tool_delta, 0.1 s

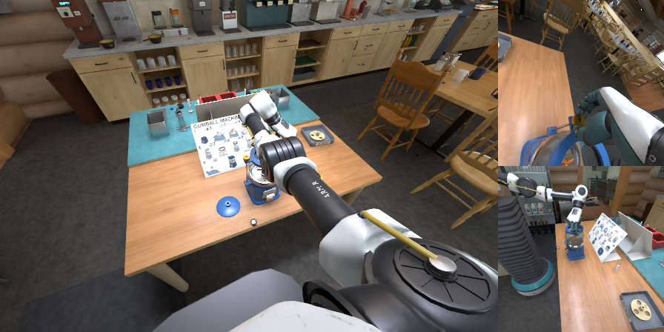R 153 550 611, 0 100 1, 97 1 -25, 18, tips 13 30 124, 24 64 125, 5 62 124, -10 42 56, -22 42 51. Base. Head -25 48. Camera 839, 0 74 67, 100 0 0

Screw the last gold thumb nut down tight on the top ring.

R500501500500499491503t499497500i500503500m500503500r500500500l501499500 B500500500 E501500
